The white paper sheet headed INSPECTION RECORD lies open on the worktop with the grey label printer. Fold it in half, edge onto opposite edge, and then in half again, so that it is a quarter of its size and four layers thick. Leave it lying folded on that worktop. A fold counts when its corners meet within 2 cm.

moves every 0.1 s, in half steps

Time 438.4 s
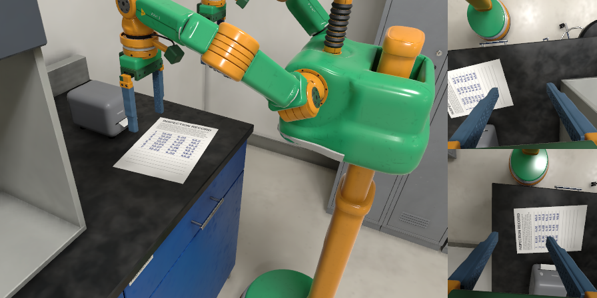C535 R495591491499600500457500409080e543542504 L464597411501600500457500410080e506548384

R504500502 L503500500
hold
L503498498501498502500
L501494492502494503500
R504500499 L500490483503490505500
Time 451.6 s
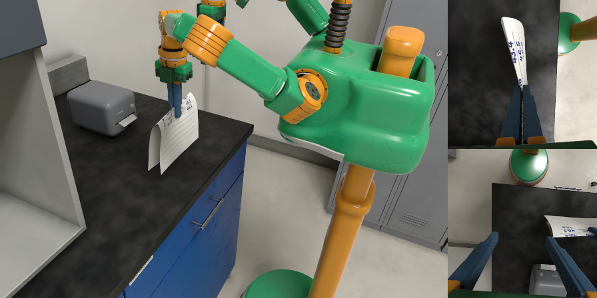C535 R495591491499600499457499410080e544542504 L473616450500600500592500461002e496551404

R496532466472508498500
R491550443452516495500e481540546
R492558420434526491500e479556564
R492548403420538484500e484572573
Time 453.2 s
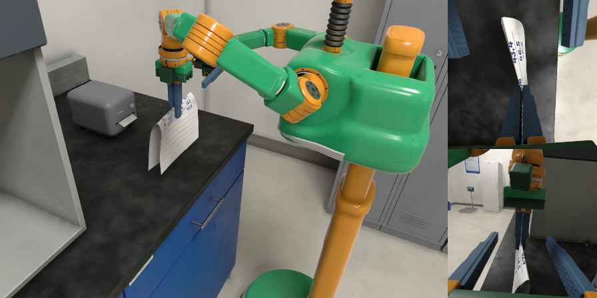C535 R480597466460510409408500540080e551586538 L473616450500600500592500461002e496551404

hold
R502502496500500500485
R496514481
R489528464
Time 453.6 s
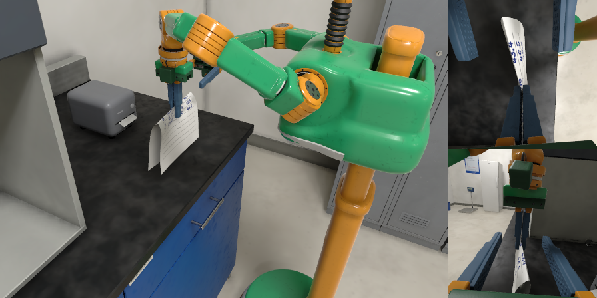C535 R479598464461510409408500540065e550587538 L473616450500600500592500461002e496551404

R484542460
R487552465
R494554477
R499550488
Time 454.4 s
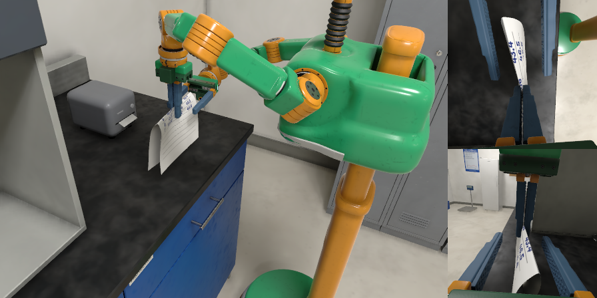C535 R476612457460510409408500540065e546596532 L473616450500600500592500461002e496551404

hold
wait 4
R504500499500500500460
R504500499500500500460
R504498499500500500460
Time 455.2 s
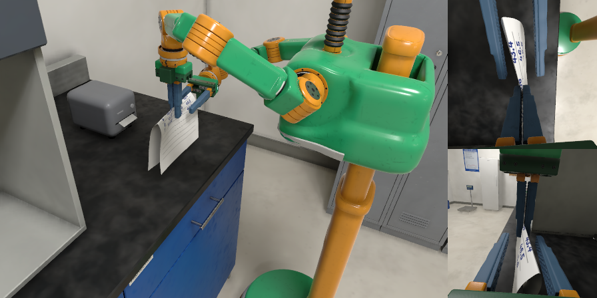C535 R476612457460510409408500540044e546596532 L473616450500600500592500461002e496551404

R503498500500500500460
R503500500500500500475
hold
hold
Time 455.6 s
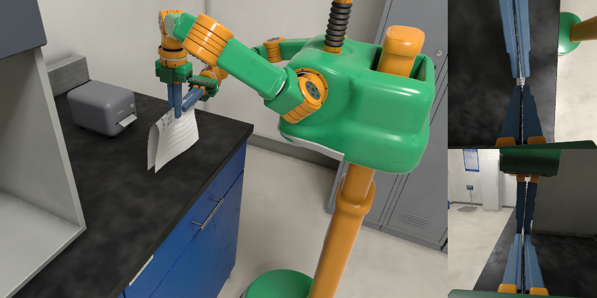C535 R476612457460510409408501540002e546596532 L473616450500600500592500461002e496551404

hold
hold
hold
hold
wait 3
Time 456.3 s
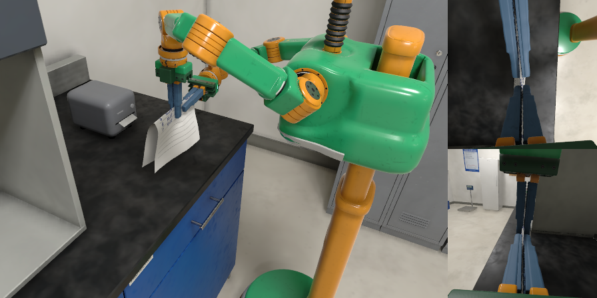C535 R476612457460510409408501540002e546596532 L473616450500600500592500461002e496551404

R503498500501500502540
R503498500501500502540
R503500500500500500540
R503500500500500500524
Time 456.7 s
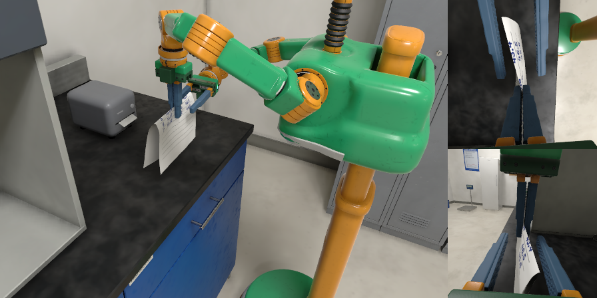C535 R476612457460510409408500540055e546596532 L473616450500600500592500461002e496551404

hold
hold
R503498498
R503476498
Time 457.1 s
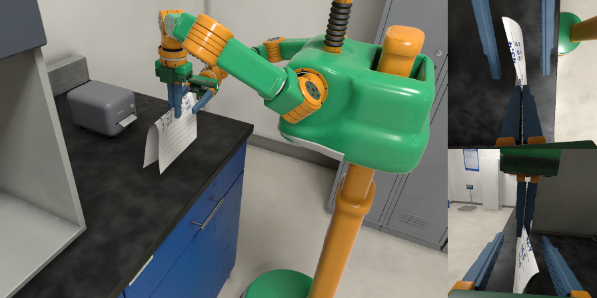C535 R476612457460510409408500540060e546596532 L473616450500600500592500461002e496551404

R503446500 L503500500500502500500
R501446502 L503500500500532500500
R503472500 L504498499500574503500
L502498499500600503500
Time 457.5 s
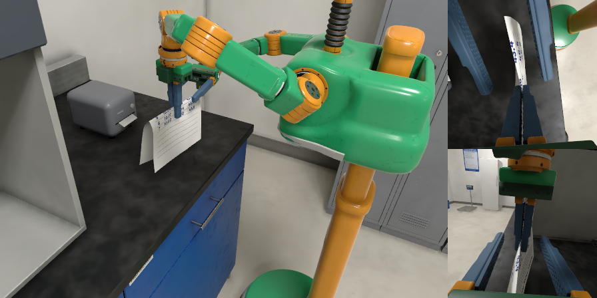C535 R476604457460511409408500540060e546591533 L473616450501600500584500446002e495552403

L502500499500606500500
L503500500500606500500
L503500500498608501500
L504500499498608501500
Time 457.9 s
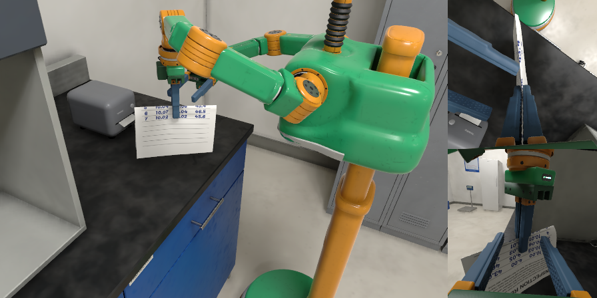C535 R476604457460511409408500540060e546591533 L473616450500600500514500401002e493556402

L503500500498608501500e497510502
L502500499498608501500
L502500499498608501500
L503500500500608500500
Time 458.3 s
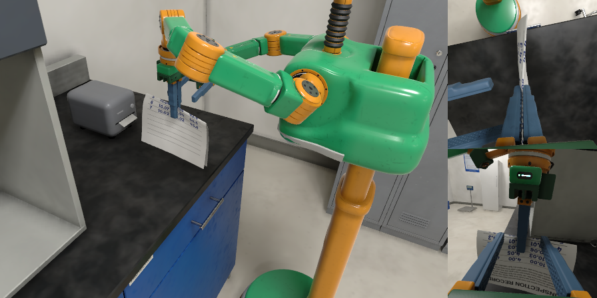C535 R476603457460511409408500540060e546591533 L473616450500600500448500414002e492558402

L503500500501610502500e496508501
L502500499500610503500
L503500498500608503500
L504500499498608501500
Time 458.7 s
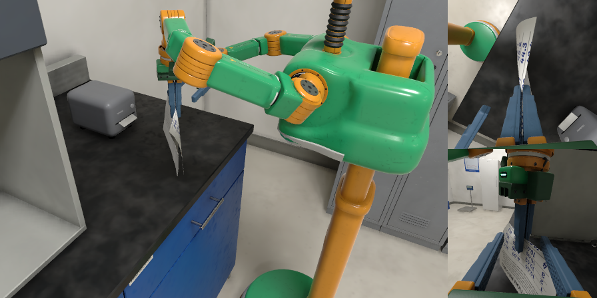C535 R476603457460510409408500540060e546591533 L473616450500600500401500486002e491560402

L503500500498606501500e496508505
R502514499 L503500500498578501500
R504536499 L503498500500536500500
R504542499
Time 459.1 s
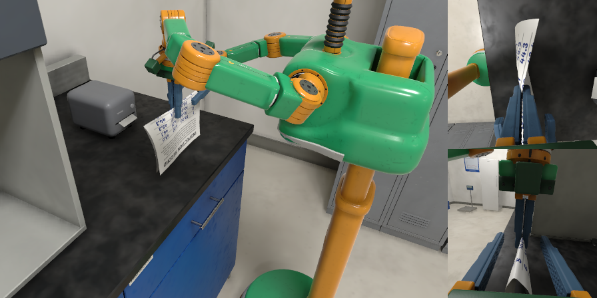C535 R476607457460510409408500540060e546593533 L473616450500600500408500539002e491561402

R503536500
R502522499500500500500
hold
R504500499
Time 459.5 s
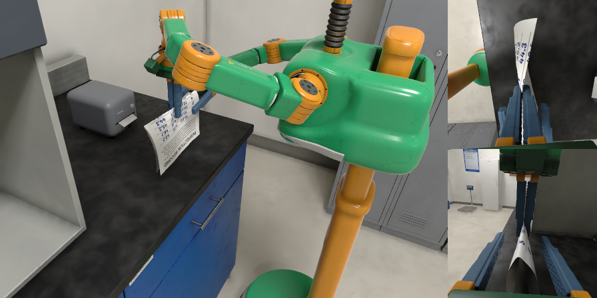C535 R476612457460510409408500540060e546597532 L473616450500600500408500539002e491561402

hold
R503500500500500500460
R503494500500500500460
R504486499500500500460 L502500499500502500500
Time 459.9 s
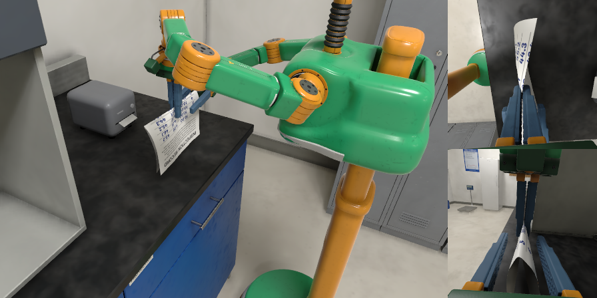C535 R476612457460510409408500540037e546597532 L473616450500600500408500539002e491561402

R504488499500500500463
hold
L503500500
hold
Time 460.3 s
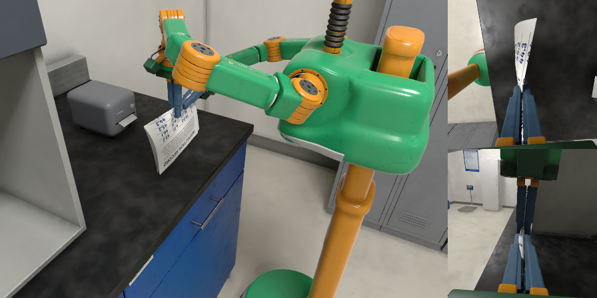C535 R476610457460510409408500540002e546596532 L473616450500600500408500540002e491561402

hold
hold
hold
hold
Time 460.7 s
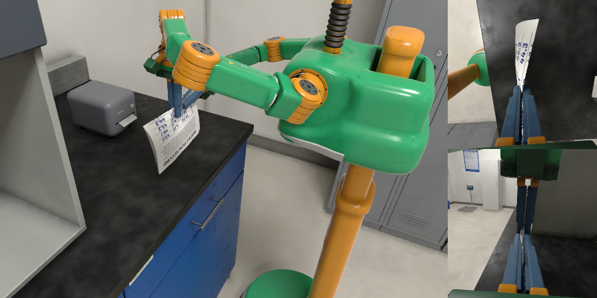C535 R476610457460510409408500540002e546596532 L473616450500600500408500540002e491561402

hold
hold
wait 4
R503498498500500500540
R503498498500500500540
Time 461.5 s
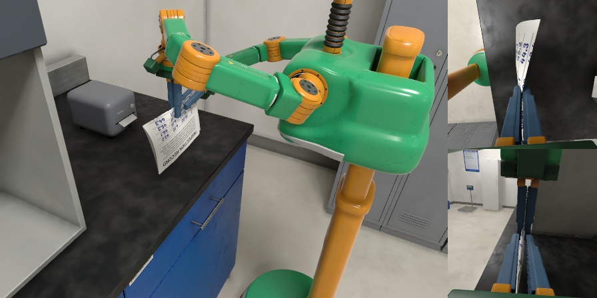C535 R476610456460510409408500540021e546596532 L473616450500600500408500540002e491561402

R503498500500500500540
R503500500500500500540
R503500500500500500537
hold
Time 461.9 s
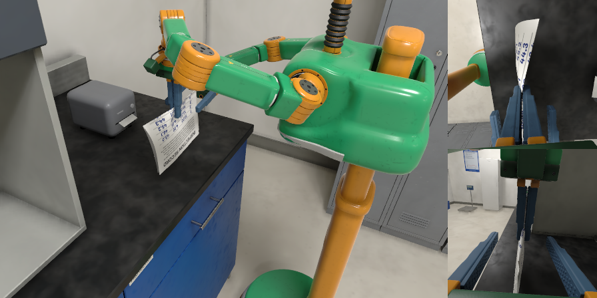C535 R476610457461510409408500540080e546596532 L473616450500600500408500540002e491561402

hold
hold
R503486500
R503456500e497470507
R503442505e496462508 L503500500501484502500
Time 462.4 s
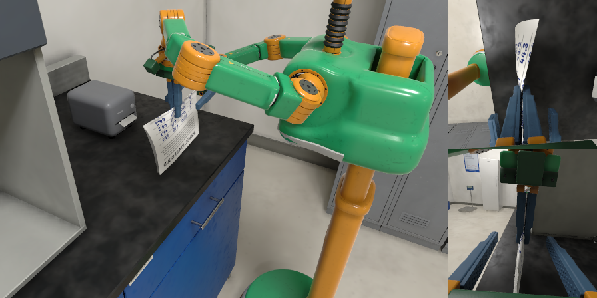C535 R476608457461510409408501540080e546593533 L473616450500600500408500540002e491561402

R509462513e505474511 L504500499500444500500
R514486522498500501500e514492512 L504500499500408500500
R514498527 L503498500500394500500
R512500523 L503500500502392499500
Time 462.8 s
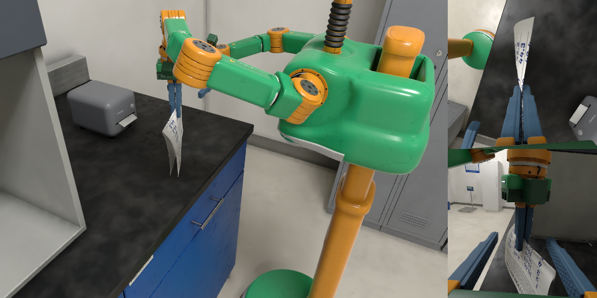C535 R478601460460510409408500540080e548589536 L473616450500600500400500495002e491560402

R509500513 L502500499502392499500e503490505
R505506504 L502500499502392499500
R503524500 L502498499500392497500
R500538500 L504500499500408497500
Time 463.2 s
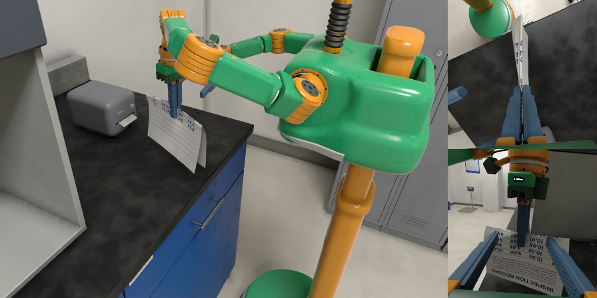C535 R479604463460510409408500540080e550591536 L473616450500600500440500420002e492558402

R500538497 L503500500500448500500
R501528494
R502514496 L502500499500498500500
hold
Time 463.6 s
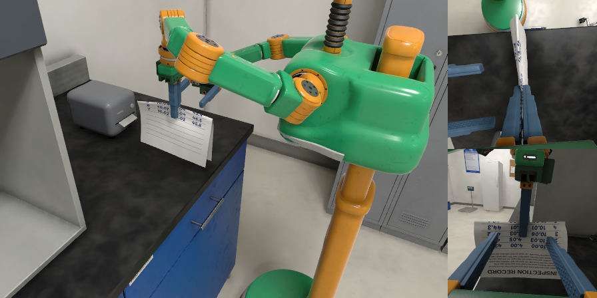C535 R479609462461509409408500540080e549595535 L473616450500600500460500408002e492558402

hold
hold
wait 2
R493506476
R482510454
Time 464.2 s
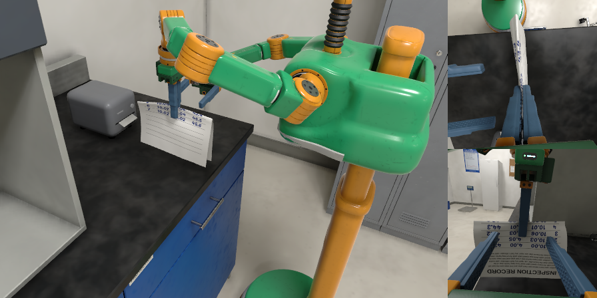C535 R478610461460510409408500540080e548595534 L473616450500600500460500408002e492558402

R477508440
R475504441 L503500498500498500500
R476500443
R480498445
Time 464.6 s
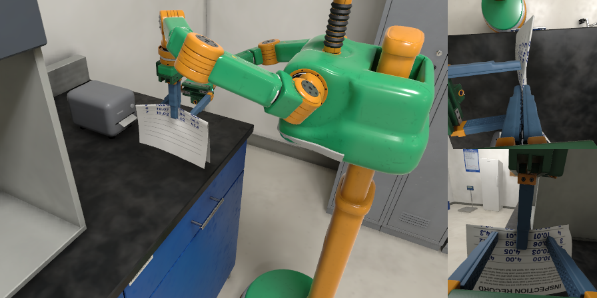C535 R472611448461510408408501539080e541597526 L473616450500600500461500408002e492558402

R482498447
R483498453
R492498471
hold
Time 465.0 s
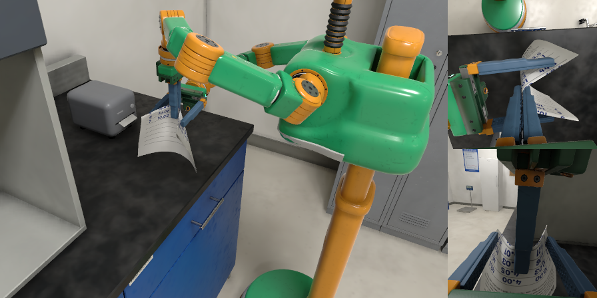C535 R468611439461510409408500539080e536597519 L473616450500600500461500408002e492558402

R503498500
hold
hold
R501498494500500500493
